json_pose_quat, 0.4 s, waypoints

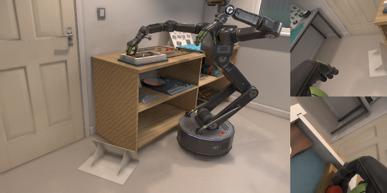R 705 -110 879, 15 -21 -97, 82 57 0, 36, tips 15 22 124, 24 72 125, 6 73 125, -9 40 63, -21 39 59. L 283 432 1056, 0 0 -100, -100 0 0, 96, tips 15 12 123, 21 -106 124, 4 -106 125, -13 -107 122, -28 -104 102. Base. Camera 840 1793 1254, -13 -92 -37, -99 12 3
{"right": {"position": [0.705, -0.110, 0.879], "rotation": [0.115, 0.461, 0.878, -0.059], "gripper": 0.036, "thumb": [0.015, 0.022, 0.124], "index": [0.024, 0.072, 0.125], "middle": [0.006, 0.073, 0.125], "ring": [-0.009, 0.040, 0.063], "little": [-0.021, 0.039, 0.059]}, "left": {"position": [0.283, 0.432, 1.056], "rotation": [0.000, -0.707, 0.707, 0.002], "gripper": 0.096, "thumb": [0.015, 0.012, 0.123], "index": [0.021, -0.106, 0.124], "middle": [0.004, -0.106, 0.125], "ring": [-0.013, -0.107, 0.122], "little": [-0.028, -0.104, 0.102]}, "base": [0.000, 0.000, 0.000]}

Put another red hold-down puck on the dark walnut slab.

{"right": {"position": [0.705, -0.110, 0.898], "gripper": 0.038, "thumb": [0.015, 0.021, 0.124], "index": [0.024, 0.072, 0.126], "middle": [0.006, 0.073, 0.126], "ring": [-0.010, 0.040, 0.066], "little": [-0.021, 0.039, 0.058]}, "left": {"position": [0.284, 0.432, 1.056]}}
